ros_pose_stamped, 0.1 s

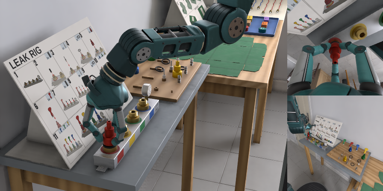R 458 269 56, 0 0 -100, -96 -28 0, 28, tips 0 -22 152, 19 11 152, -20 12 152. Base. Camera 262 1167 605, 11 -90 -43, -99 -12 0
pose: {position: {x: 0.4578, y: 0.2691, z: 0.0560}, orientation: {x: 0.801, y: -0.599, z: 0.000, w: 0.001}}
gripper: {position: 0.0281}
thumb: {thumb_x: 0.0000, thumb_y: -0.0222, thumb_z: 0.1521}
index: {index_x: 0.0188, index_y: 0.0108, index_z: 0.1520}
middle: {middle_x: -0.0200, middle_y: 0.0116, middle_z: 0.1522}
base: {forward: 0.0000, left: 0.0000, turn_left: 0.000}

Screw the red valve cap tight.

pose: {position: {x: 0.4578, y: 0.2692, z: 0.0549}, orientation: {x: 0.749, y: -0.663, z: -0.001, w: 0.001}}
gripper: {position: 0.0132}
thumb: {thumb_x: 0.0000, thumb_y: -0.0055, thumb_z: 0.1443}
index: {index_x: -0.0001, index_y: -0.0001, index_z: 0.1411}
middle: {middle_x: -0.0006, middle_y: 0.0002, middle_z: 0.1417}
base: {forward: -0.0001, left: 0.0000, turn_left: 0.000}
